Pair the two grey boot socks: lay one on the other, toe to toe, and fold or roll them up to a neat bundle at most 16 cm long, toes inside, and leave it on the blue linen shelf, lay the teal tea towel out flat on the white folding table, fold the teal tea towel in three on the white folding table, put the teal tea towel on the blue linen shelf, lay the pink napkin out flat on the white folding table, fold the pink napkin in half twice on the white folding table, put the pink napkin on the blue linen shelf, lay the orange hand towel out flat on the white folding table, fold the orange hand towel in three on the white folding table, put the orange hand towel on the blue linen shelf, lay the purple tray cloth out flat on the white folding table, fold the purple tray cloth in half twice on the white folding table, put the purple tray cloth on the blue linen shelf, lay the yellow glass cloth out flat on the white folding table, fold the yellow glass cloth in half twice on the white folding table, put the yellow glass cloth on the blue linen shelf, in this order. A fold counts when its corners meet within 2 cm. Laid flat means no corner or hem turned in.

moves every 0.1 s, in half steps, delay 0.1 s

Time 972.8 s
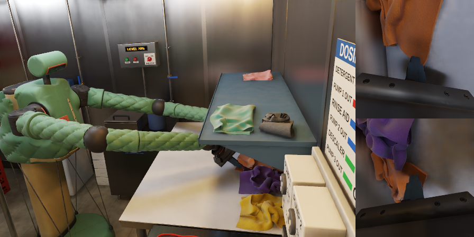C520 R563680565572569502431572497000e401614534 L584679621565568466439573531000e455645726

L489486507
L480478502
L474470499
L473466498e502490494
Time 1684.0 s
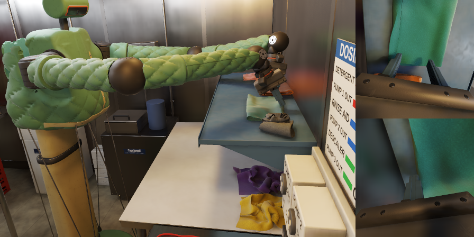C520 R595588521549587491415550515000e452536470 L593586563477595479407484532060e517554666

R446462467500492503500 L481478513498496487500
R439458461500490503500 L480476514496496486500
R440462465500490503500 L480478512499496486500
R454470471500492503500 L485484508499496489500
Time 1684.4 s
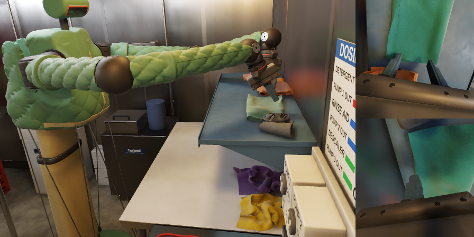C520 R586580514548587494413549510000e444533460 L590582565486596477405494530060e517555675

R472480481500496503500 L489490507498498493500
R487490491500498503500
R494496500 L497498503
hold
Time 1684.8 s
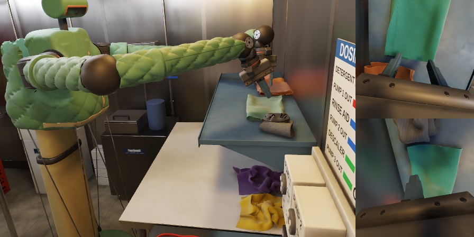C520 R579576510547588496412547507000e438531455 L587580566493597476404500528060e517555679

hold
hold
hold
L496494502
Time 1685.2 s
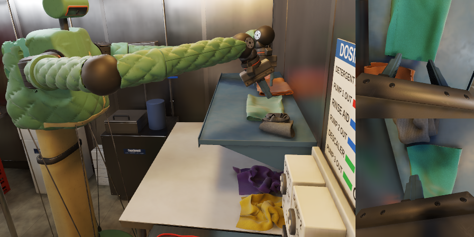C520 R579576510547588496412547507000e438531455 L588580566492597476404499528060e517555680

R496496502 L496494502
hold
hold
R494496495 L495498503501500498503
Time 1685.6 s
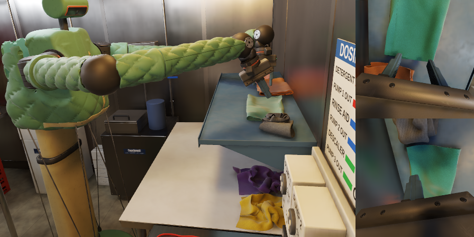C520 R579576509547588496412547507000e438531455 L587579566493597476404499528060e517555680

R488494487502500501500 L490496505501498496495
R481490473503502503500 L486492507501498493500e500496497
R477488462503504503500 L481490510499498492487
R474486454503504503500 L474488512499498489500
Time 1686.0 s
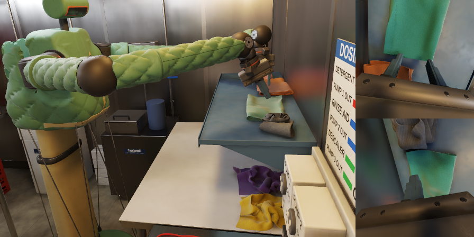C520 R576575505545589497411546508000e436531453 L586579567497597477404503527050e517554682

R470484448505504504500e486502488 L470490514500498487495
R467484440505504504500 L467490517502498486500
R465480436505506504500 L466488515502498486494
R464480440505506504500 L466488515500498484500
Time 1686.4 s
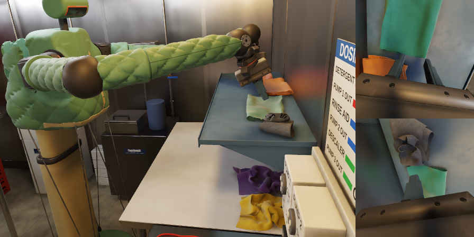C520 R570572493543590498411543512000e428530447 L579577570507597477404513525039e516554690

R463480442506504505500 L467488514500498484495
R461482443506504505500 L467490517502498486500
R465484449505504504500 L471488515500498487497
R470486456502504504500 L476490513500498487500
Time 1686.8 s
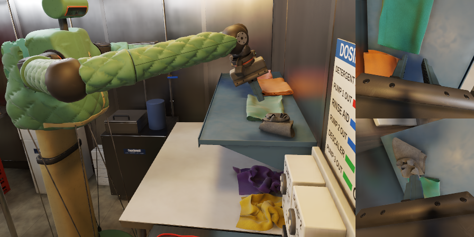C520 R562569480540592501410539518000e420530440 L573575573519596478406524524031e514554698

R474488462502504504500 L478492513501498490500
R481490473 L485496511501500493500
R488492487502500501500 L492498509
R494494498 L496498505498500499500
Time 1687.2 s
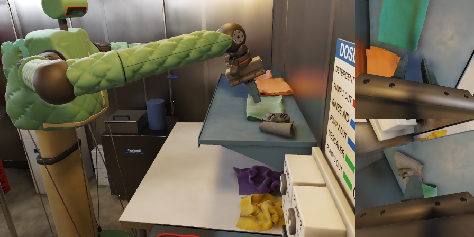C520 R558567472538592501409537520000e414530437 L569574575526594479408530524031e513553702

R497496500 L497496503498500499503
L497496503500500500500
hold
L496496502500500500496
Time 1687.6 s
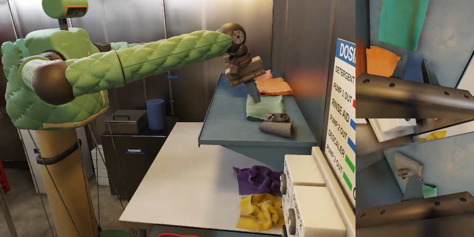C520 R557567471538593502409537520000e413531437 L569574575526594479408531523034e513553703

hold
L497498503
hold
hold
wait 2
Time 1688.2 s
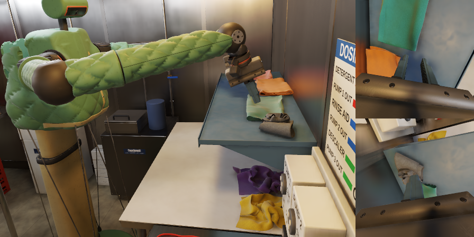C520 R557567471538592502409537520000e413530436 L569574575526594479408531523030e513553703

hold
R500496506 L499498504
L500498506
hold
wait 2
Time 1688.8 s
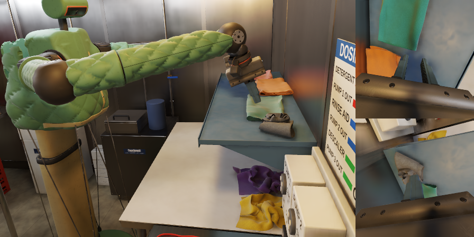C520 R558567471538592502409537520000e414530437 L569575575526594479408531523030e513554703

R498498512501502498514 L492496509500500497503
R496498523500502497511 L484494518500498494493
R495498540501500496500 L476492532499498492500
R493498554501500496505e521504513 L468490541500498487490
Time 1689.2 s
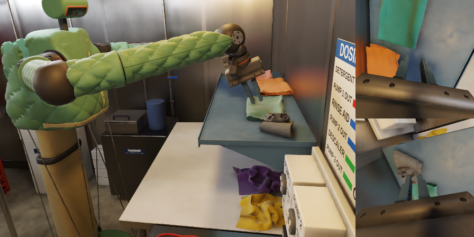C520 R558568474539592502410538521014e414531437 L567574577529593479408533523023e512554705

R492498562502500494500 L461490546500498484500
R494494566502500494514 L454490548499500483495
R495498561502502494500 L457492545500500484500e485500542
R498498558502502494503 L465494541500498487500
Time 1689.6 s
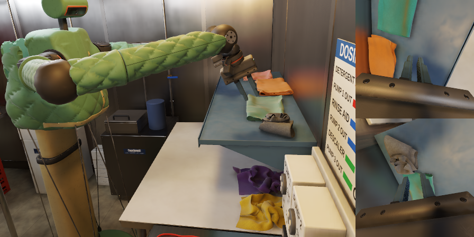C520 R556567487543590503412541522027e414531437 L559573587540589479413544522012e509554717

R496500544 L474494530501498490500
R497500529501500498500 L482496521501500493500
R497500513 L488496511
L495496503500500500503
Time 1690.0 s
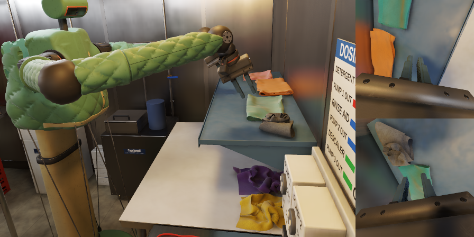C520 R556568495545589503413543523030e416531438 L554572593546586480416550522012e506553724

hold
hold
L496496502500500500495
hold
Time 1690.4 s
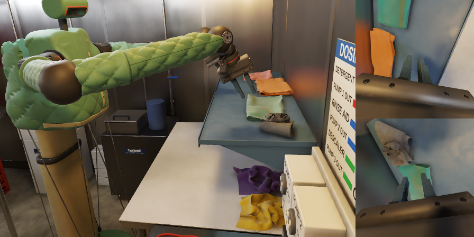C520 R556568495545589504413543523030e416531438 L554572593546586480416550521015e505553725

hold
L497498500
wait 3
R497498500
L497496500
R496498499
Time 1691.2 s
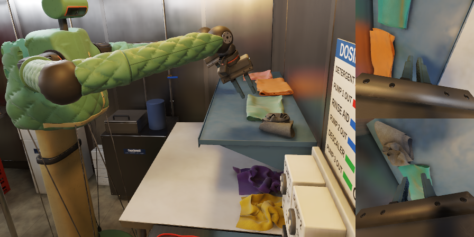C520 R556568495545589504413543523030e416531438 L554572593546586480416550521010e505553725

hold
hold
hold
R489498509498500496503 L493498496500500497500
R476498519495498493493 L487498494500500494503
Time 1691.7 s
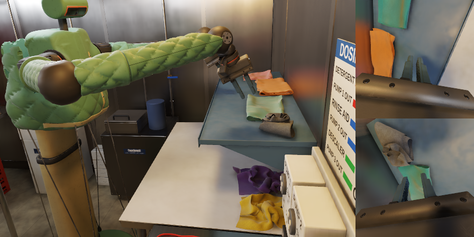C520 R556568495545589504413543523030e416531438 L554572592546586480416550521010e505553725

R456500536493498489500e490502494 L478498489498500490503
R442502550492498485483 L473498485499500486503
R428506560490498484500 L466496481500500484495
R426508563489498482494 L463494479499498483494
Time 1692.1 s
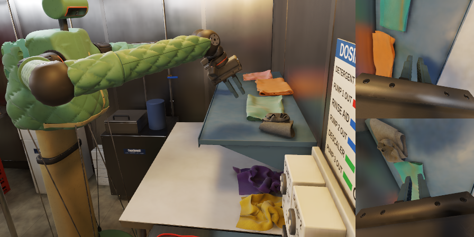C520 R548569502552585500416551520015e411531435 L550573590552583479420556521013e506554724

R423510566488496480500 L463498476497498482500
R424508564488496480500e487512491 L465500476500500482495
R430506561490496481500 L468500478500500484500
R438504557492496485491 L470498483499500486500
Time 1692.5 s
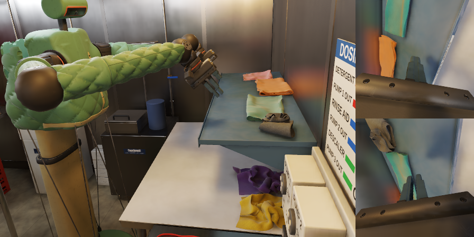C520 R532571515564576494425564513009e404533431 L543572585563575479427566520000e507554720

R454504542493498489500 L478502489499500489500
R471498528495498493500e506502502 L485498495499500492500
R487498515 L491498498
R495496506
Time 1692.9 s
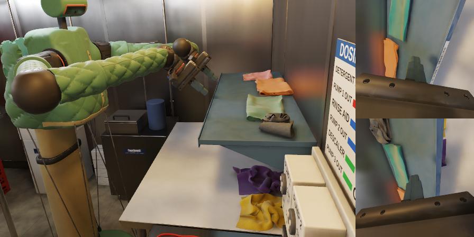C520 R521572524571570492431572508000e403534431 L538573582569569479434572520000e508555717

R497496503500500500500
hold
hold
B494500500
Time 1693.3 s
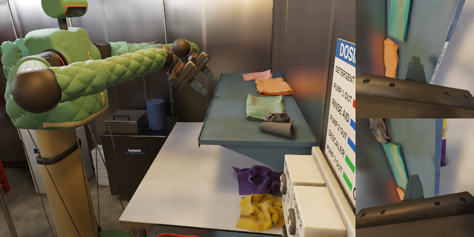C520 R521572524571570492431572508000e403534431 L538573581569569479434572520000e508555717

L497496503 B483499501
B472498501
B461497502
B451496502
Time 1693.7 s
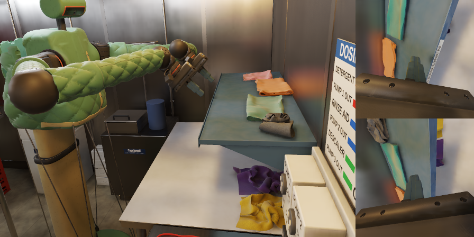C520 R516573526571570492430571508000e396533432 L533574583569569479433572520000e502555719

B443496502
B438496502
B434495503
B435495503
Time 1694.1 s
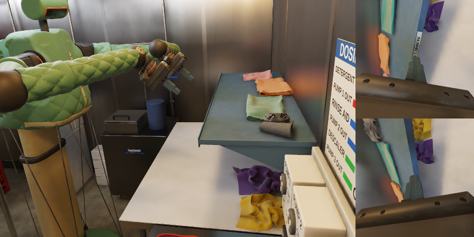C520 R491572533572569492431572507000e374533438 L508572590569569479434572519000e478555726

B438496502
B440496502
B448496502
B456497502
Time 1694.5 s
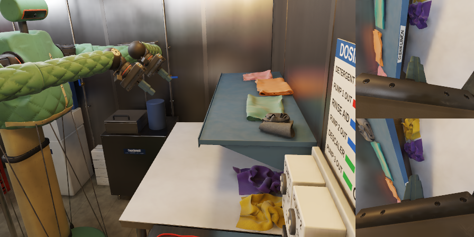C520 R466572540571570493431572507000e350534445 L482573598569569480433572519000e451555733

B464497502
B476498501
B489499500
hold
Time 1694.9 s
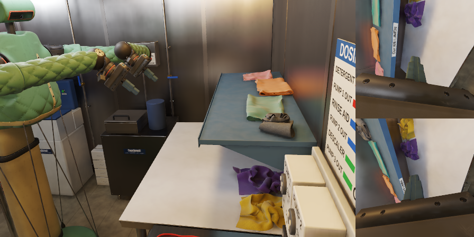C520 R451572545572569493431572506000e336534449 L467572602570569480434572518000e435555737

hold
hold
hold
hold
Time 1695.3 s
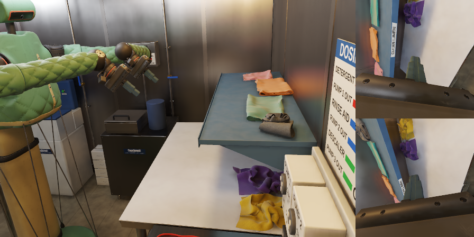C520 R452573544571570493430571506000e335534449 L468574601569569480433572519000e434555737

hold
hold
hold
hold
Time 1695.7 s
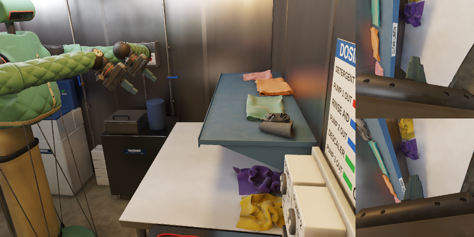C520 R450572545572569493431572506000e334534448 L466572602570569480434572518000e434555737

L500500503
R497502503e507510504 L497502503e501510496
R495508503e507520504 L495510503e501520496
R493518502e507530504 L493520502e502530494
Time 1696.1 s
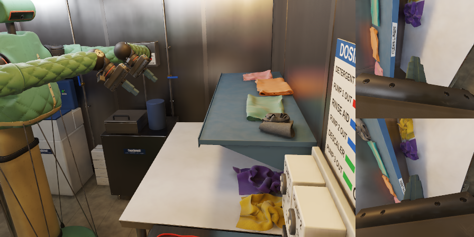C520 R451573545571570493431572506000e335534449 L467573602569569480433572518000e434555737

R496526502e507536504 L496526502e501538496
R499536502e510544503 L499534502e501544496
R500544503e510546503 L499544502e501546496
R499550502e509550505 L499550502e501552496
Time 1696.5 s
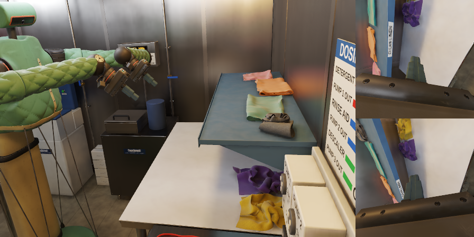C520 R451579545572570493431572506000e335541448 L466579602570569480433572518000e434562737

R497546503e507552504 L499546502e501552496
R497542503e507552504 L497542503e501550496
R497538503e507550504 L497540503e501548496
R496542502e507550504 L497540503e501550496
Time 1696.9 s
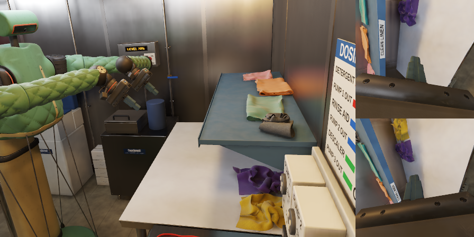C520 R451590545571570493431572506000e335551448 L467591602569569480433572519000e434572737

R496544502e507552504 L496544502e501552496
R499542502e509550505 L499542502e501552496
R500540503e509548505 L499540502e501548496
R497542503e509550505 L499542502e501550496
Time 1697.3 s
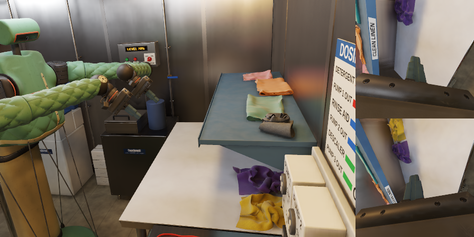C520 R451600545572570493431572506000e335561448 L466600602569569480433572519000e434582737

R497538503e507546504 L499538502e501548496
R499534502e507544504 L496536502e501546496
R499534502e507544504 L496534502e501542496
R496534502e507544504 L499534502e501542496
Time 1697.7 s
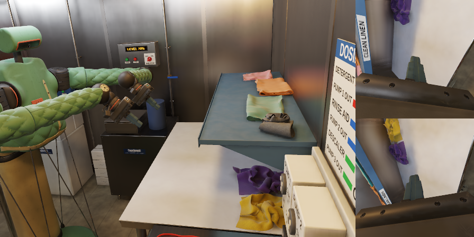C520 R451609545572570493431572506000e335570449 L467610602569569480433572518000e434591737

R497534503e507542504 L499534502e501542496
R499534502e507542504 L497534503e501544496
R499538502e507546504 L497538503e501546496
R499540502e507548504 L499542502e501548496
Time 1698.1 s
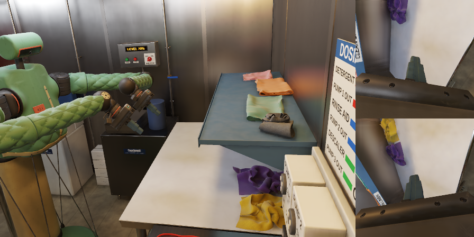C520 R451618545571570493431572506000e335578449 L466618602569569480433572519000e434600737

R497542503e507550504 L497542500e501550496
R497538503e507546504 L497536500e501548496
R497534503e507542504 L499534502e501544496
R497536503e507544504 L497538503e501546496
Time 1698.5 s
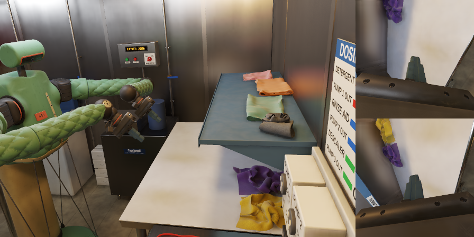C520 R451627545572570493431572506000e335588449 L467627602569569480433572518000e434609737

R499540502e507548504 L497540503e501548496
R499542502e506550502 L499542502e501550496
R499540502e506550502 L499540502e501550496
R499534502e506548502 L497534500e502546494
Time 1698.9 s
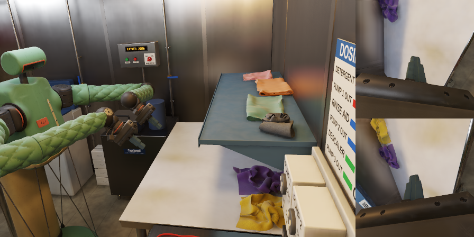C520 R451636545572570493431572506000e335597449 L467636602569569480433572518000e434618737

R499526502e506540502 L497526500e502538494
R496518502 L497518503
R496508502e507518504 L497510503e500520497
R497502503
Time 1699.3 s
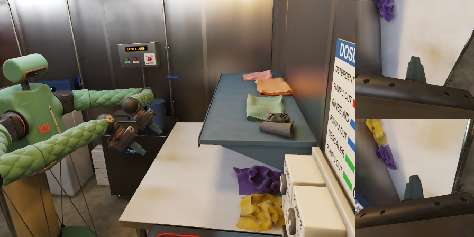C520 R451643545571570493431572506000e335604449 L467643602569569480433572519000e434625737

hold
hold
hold
R508502497 L511502496
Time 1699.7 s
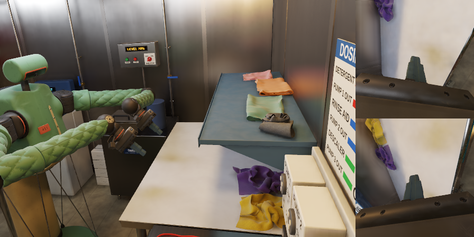C520 R451643545572570493431572506000e335605449 L466644602569569480433572519000e434626737

R521506491 L523506491
R540512484500502500500 L541512483
R557518480 L556516474500502500500
R569524475e533514517 L573520470
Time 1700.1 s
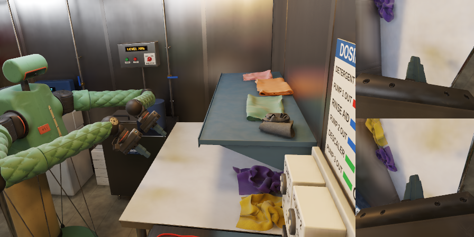C520 R458646542571570493431572507000e337606449 L474646599569569480433572519000e435627735

R576524473498502499500 L583524471e511512465
R580522471 L584524466500502500500
R580522471 L578522464
R579524472501502498500 L575526464
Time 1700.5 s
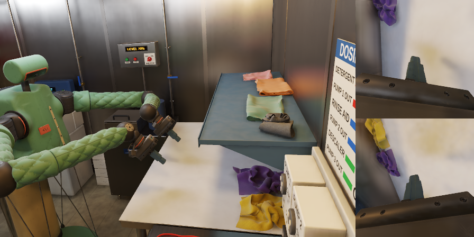C520 R475652535571570492431572507000e343608453 L492652592569570479433572520000e437629728

R578522477 L575522464
R580520477e551514533 L580518465e513510445
R586516476 L585516465
R590516474 L586516463
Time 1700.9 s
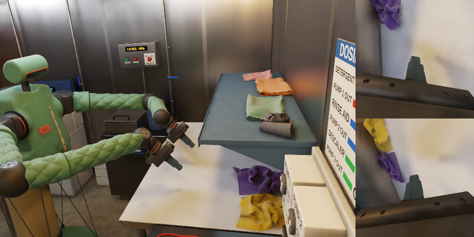C520 R493657530571570492431572508000e351612458 L509658583568570479433571520000e440631718

R593520474 L588520465
R590516477 L584518466e509508431
R585510478 L578514470
R578506477 L573510473
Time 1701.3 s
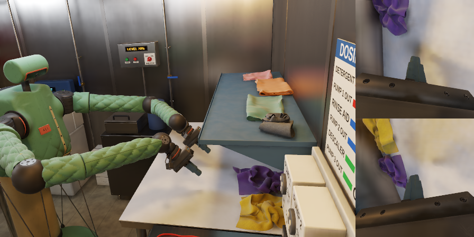C520 R514662524571570492431572508000e362614466 L529663575568570479433571520000e442632706

R564508481 L562508479
R546504486e540510539 L546500486
R526502494 L526496491
R510496498 L510494498
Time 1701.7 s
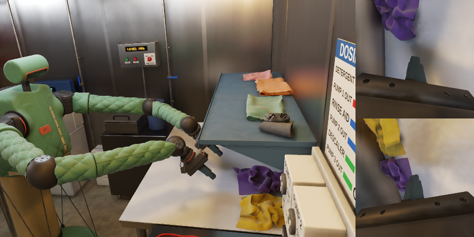C520 R527665520571570492431572508000e370615473 L541665571568570479433571520000e443633695

hold
L499496502
hold
hold
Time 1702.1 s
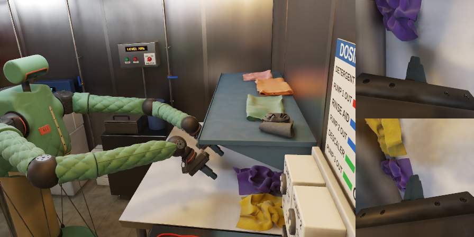C520 R527664519572569492431572508000e371615474 L542664571569570479433572520000e443633694

hold
R500496503
hold
R499496504
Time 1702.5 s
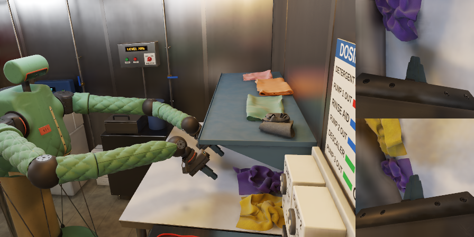C520 R528664519572569492431572508000e371615474 L542665571569570479433572520000e443633694

hold
hold
hold
R503498500 L498498496500502500500
R510502495500498500500 L499500486500504500500e500502469
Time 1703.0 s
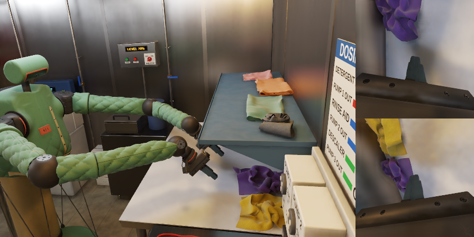C520 R528664519572569492431572508000e371615474 L542665571569570479433572520000e443633694

R519508490499496502500 L499502473500506500500
R526512485500496500500 L499502465500508503500
R531514485500496500500 L498506459500510503500
R533514483500494500500 L497504458500512503500
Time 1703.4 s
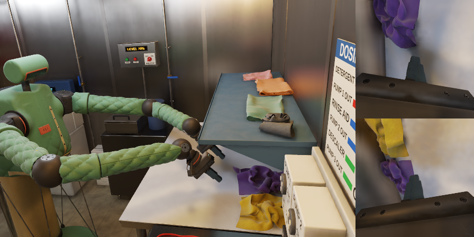C520 R533667517571570493431572506000e373616477 L542666564567571476434571524000e444632689

R533512486498494499500 L498504459502510501500
R530510483498496499500 L498500462500510500500
R523502491500496500500 L496498471499508502500
R514500496 L497498482
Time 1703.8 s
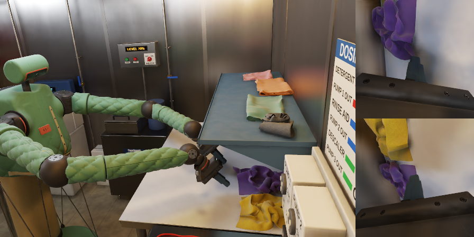C520 R540671513572570496430572503000e377619481 L543667555564571471435570529000e443633682

R506498500 L497498492500502500500
R502496501498500499500 L497496500
hold
R496496505
